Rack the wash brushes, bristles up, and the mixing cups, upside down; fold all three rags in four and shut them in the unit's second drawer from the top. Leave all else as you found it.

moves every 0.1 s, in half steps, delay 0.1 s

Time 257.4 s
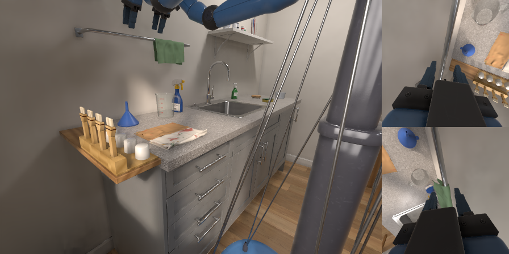C518 R453452529468590529433456560045e525447477 L423452497467590529567543440045e479444424

B500464500
B500454499
B501448499
B501446499
B501447499
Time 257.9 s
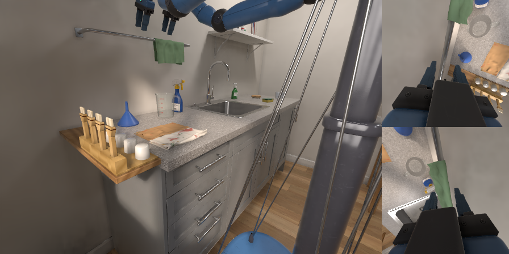C518 R469452548467590529434456561045e544447497 L440452515467590529567544440045e497444444

B500450500
B500457500
B500466500
B501477500
B500489500
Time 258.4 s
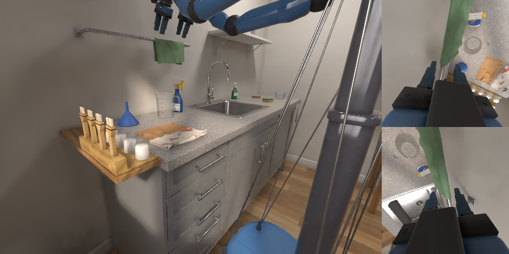C518 R485452565467590529434456561045e557447512 L456452533467590528567543440045e510444459

hold
hold
hold
hold
hold
